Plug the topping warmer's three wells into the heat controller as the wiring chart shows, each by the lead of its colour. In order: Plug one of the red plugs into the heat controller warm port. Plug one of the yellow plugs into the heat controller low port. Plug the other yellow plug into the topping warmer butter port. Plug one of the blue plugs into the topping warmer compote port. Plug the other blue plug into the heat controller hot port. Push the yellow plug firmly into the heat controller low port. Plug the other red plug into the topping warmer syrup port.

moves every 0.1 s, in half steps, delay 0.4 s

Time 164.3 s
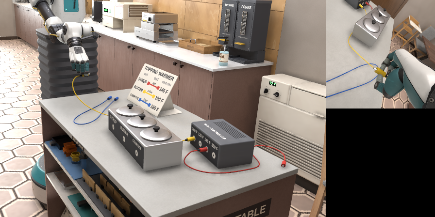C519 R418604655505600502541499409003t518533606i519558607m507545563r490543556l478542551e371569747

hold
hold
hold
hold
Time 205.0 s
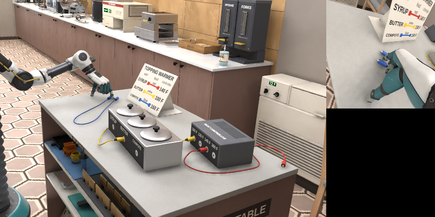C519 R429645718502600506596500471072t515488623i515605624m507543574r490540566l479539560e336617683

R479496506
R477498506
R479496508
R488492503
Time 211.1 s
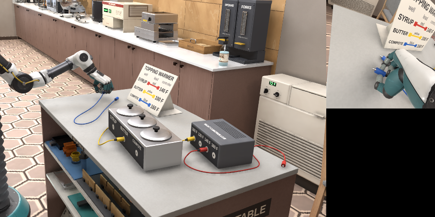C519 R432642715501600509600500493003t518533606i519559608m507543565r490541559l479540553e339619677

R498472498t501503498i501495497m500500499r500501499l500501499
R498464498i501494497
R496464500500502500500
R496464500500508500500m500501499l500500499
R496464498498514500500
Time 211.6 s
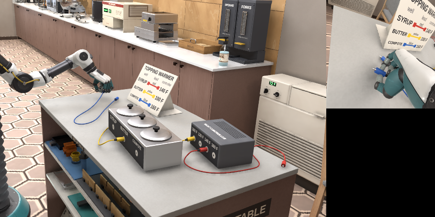C519 R432641715501600509600500494003t518533606i519559608m506544564r490542557l478541553e339618677

R495466490498518500500
R497464486498520500500
R496464478498520500500
R495462474500520500500
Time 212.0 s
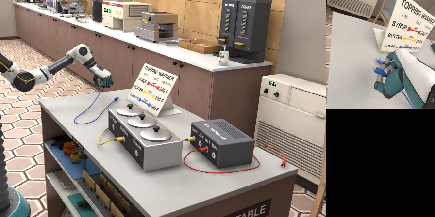C519 R432634715501600509600500491003t518533606i519558607m507545563r490542557l478542551e341617678

R495462470500520500500
R493464469498520500500
R492462465498520502500
R490462461498520502500
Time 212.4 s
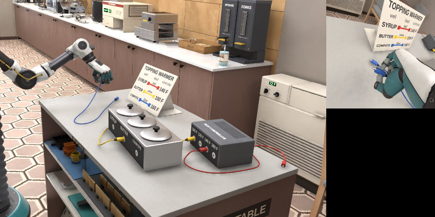C519 R431628712502600508598500478003t518533606i519558607m506545563r490543556l478542551e342615680

R492460457498520500500
R490464459498520500500
R493474473
hold
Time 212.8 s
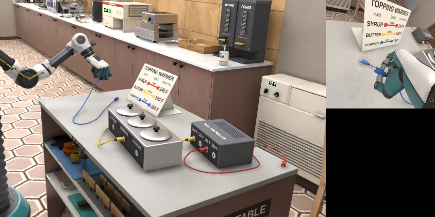C519 R430621706503600507593500464003t518533606i519558607m506545563r490543556l478542551e344613679

R498496500500500500500
hold
hold
R496496500
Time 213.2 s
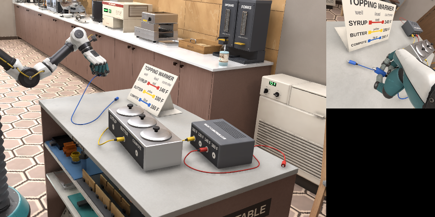C519 R429614698503600506588500453003t518533606i519558607m506545563r490543556l478542551e347612677

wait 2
B500497492
B499492476
B498485458
B497480444
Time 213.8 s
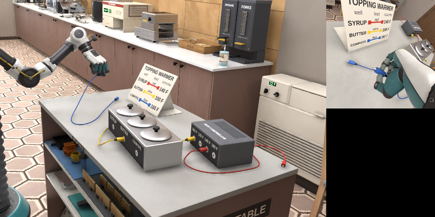C519 R429614698503600506588500453003t518533606i519558607m506545563r490543556l478542551e347612677

B496476435
B496476432
B496477436
B497481446
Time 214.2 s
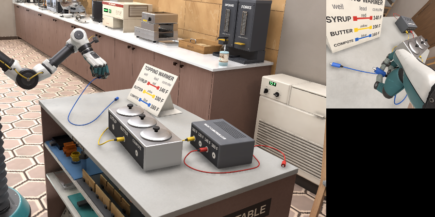C519 R432614681504600505584500446003t518533606i519558607m506545563r490543556l478542551e348612669

B498486460
B499492477
B501494491
B504487494
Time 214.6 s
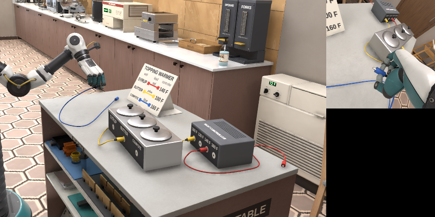C519 R433615639505600505573500431003t518533606i519558607m506545563r490543556l478542551e348612644

B508474490
B512461484
B514451478
B516443475
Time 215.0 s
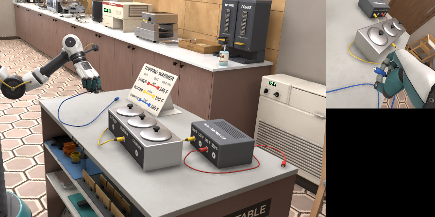C519 R432614627505600505568500427003t518533606i519558607m506545563r490543556l478542551e347612634

B517440474
B518440473
B517443474
B514450478
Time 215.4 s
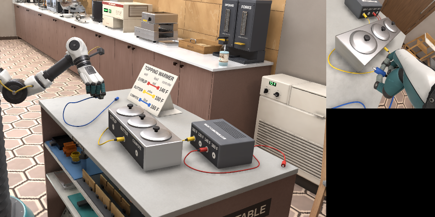C519 R441614604505600504564500423003t519533606i519558607m506545563r490543556l478542551e355612618

B511460483
Rt499503498r500501499 B508473488
B504486493
hold
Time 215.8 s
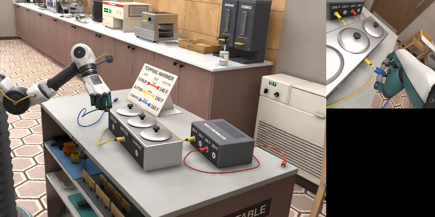C519 R451615570505600504558500419003t519533606i519558607m506545563r490543556l478542551e366612591

hold
hold
hold
hold
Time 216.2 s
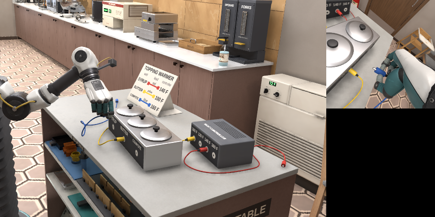C519 R453615557506600504556500417003t518533606i519558607m506545563r490543556l478542551e371612578

hold
hold
hold
R496496502
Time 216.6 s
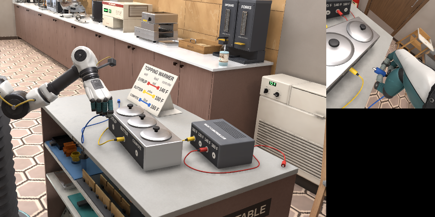C519 R453614557506600504556500417003t518534606i519558607m506545563r490543556l478542551e371612577

hold
hold
hold
hold
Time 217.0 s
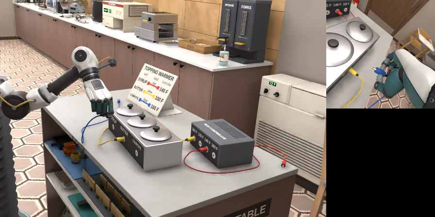C519 R453614557506600504556500417003t518534606i519558607m506545563r490543556l478542551e371612577

hold
R517498488500504500500
R533504472500510500500
R542508461500512500500
R538512462500512498500
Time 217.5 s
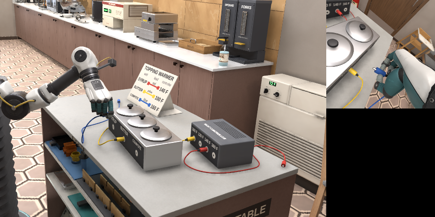C519 R453615557506600504556500417003t518534606i519558607m506545563r490543556l478542551e371612577

R535514466500512498500
R531514469500514498500
R529514471500514498500
R525516473498512498500
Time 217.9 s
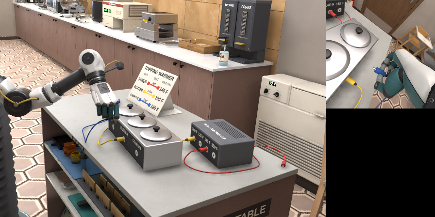C519 R460616551505600504551501414003t518534606i519558607m506545563r490543556l478542551e374608575

R523520473498508498500
R519522472500506498500
R513526471
R509530471
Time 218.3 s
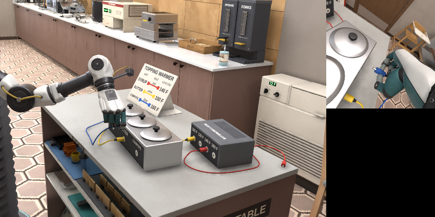C519 R467620545506600504543501409003t518534606i519558607m506545563r490543556l478542551e378603573

R508532475
R508532479
R505528485
R503528492
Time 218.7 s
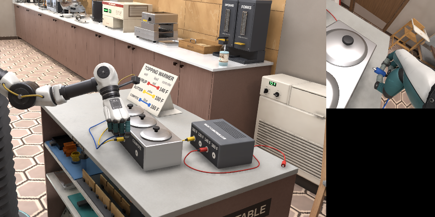C519 R471626538507600503539500408003t518534606i519558607m506545563r490543556l478542551e380600571

R502528498
R502526502
R502522504
R502518504
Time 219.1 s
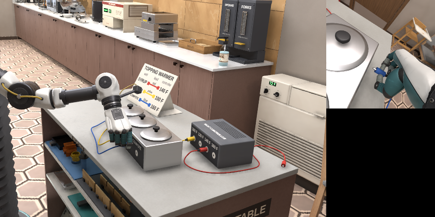C519 R473633534507600503539500408003t518534606i519558607m506545563r490543556l478542551e381599569

R500512504
R500508504
R500502502
hold
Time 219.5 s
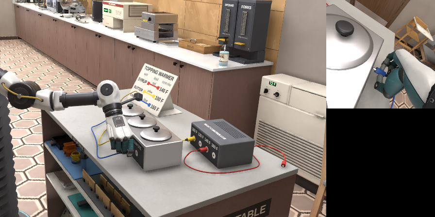C519 R474639534507600503539500408003t518534606i519558607m506545563r490543556l478542551e381599570

hold
hold
hold
hold
